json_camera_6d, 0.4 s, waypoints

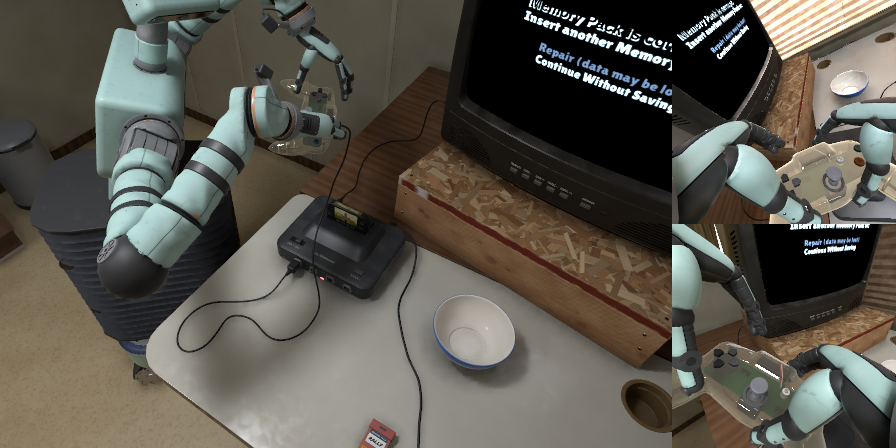R -37 -185 873, -5 -7 100, 99 12 5, 64, tips 13 2 105, 17 79 106, 3 79 105. L -29 -255 864, -13 80 59, -99 -12 -5, 80, tips 13 6 104, 18 -86 105, 3 -88 105. Camera 806, 0 -68 -73
{"right": {"position": [-0.037, -0.185, 0.873], "rotation": [0.121, -0.991, -0.062, 0.992, 0.118, 0.054], "gripper": 0.064, "thumb": [0.013, 0.002, 0.105], "index": [0.017, 0.079, 0.106], "middle": [0.003, 0.079, 0.105]}, "left": {"position": [-0.029, -0.255, 0.864], "rotation": [-0.028, 0.587, -0.809, -0.991, -0.120, -0.053], "gripper": 0.080, "thumb": [0.013, 0.006, 0.104], "index": [0.018, -0.086, 0.105], "middle": [0.003, -0.088, 0.105]}}

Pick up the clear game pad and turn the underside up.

{"right": {"position": [-0.037, -0.186, 0.873], "rotation": [0.121, -0.991, -0.063, 0.992, 0.118, 0.055], "gripper": 0.050, "thumb": [0.016, 0.038, 0.100], "index": [0.017, 0.058, 0.106], "middle": [0.003, 0.065, 0.104]}, "left": {"position": [-0.032, -0.226, 0.885], "rotation": [-0.036, 0.581, -0.813, -0.990, -0.131, -0.049], "gripper": 0.081, "thumb": [0.013, 0.008, 0.104], "index": [0.018, -0.087, 0.105], "middle": [0.003, -0.087, 0.105]}}
